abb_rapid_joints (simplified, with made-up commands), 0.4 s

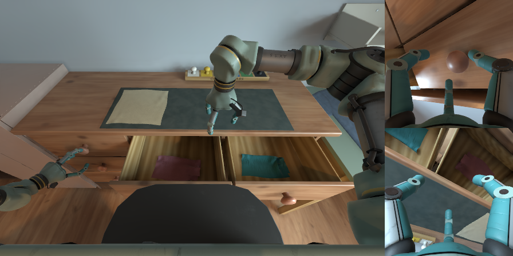R joints 96 27 -92 104 -120 109 132, 475 -92 977, 0 -1 -100, 0 100 -1, 98, tips 0 -57 147, 50 28 147, -49 28 147. L joints 50 71 -121 64 51 59 -73, 451 555 733, 86 -31 -41, 26 95 -18, 81, tips 0 49 147, 42 -24 147, -42 -24 147. Torso joints 360. Base. Head 0 50. Camera 102 2 1389, 63 0 -77, 0 -100 0
T_ROB_R: MoveAbsJ [95.9,26.9,-92.3,104.0,-120.2,108.8,132.2], v10, fine, tool0;
T_ROB_R: g_MoveTo 98.4;
T_ROB_R: Set_thumb [0.0,-57.4,146.6];
T_ROB_R: Set_index [49.6,28.3,146.5];
T_ROB_R: Set_middle [-49.4,28.5,146.9];
T_ROB_L: MoveAbsJ [49.8,71.0,-120.6,64.2,50.8,58.5,-72.9], v10, fine, tool0;
T_ROB_L: g_MoveTo 81.3;
T_ROB_L: Set_thumb [0.0,48.8,146.7];
T_ROB_L: Set_index [41.9,-24.1,146.7];
T_ROB_L: Set_middle [-42.3,-24.3,146.6];
Set_torso [359.5];
Set_base [0.0,0.0,0.0];
Set_head [0.0,50.4];

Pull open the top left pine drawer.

T_ROB_R: g_MoveTo 98.6;
T_ROB_R: Set_thumb [0.0,-57.2,146.5];
T_ROB_R: Set_index [50.0,28.4,146.5];
T_ROB_R: Set_middle [-49.5,28.7,146.9];
T_ROB_L: MoveAbsJ [50.5,69.6,-120.6,61.7,50.2,58.0,-70.7], v30, fine, tool0;
T_ROB_L: g_MoveTo 81.9;
T_ROB_L: Set_thumb [0.0,49.2,146.7];
T_ROB_L: Set_index [41.6,-24.1,146.7];
T_ROB_L: Set_middle [-42.1,-24.3,146.6];
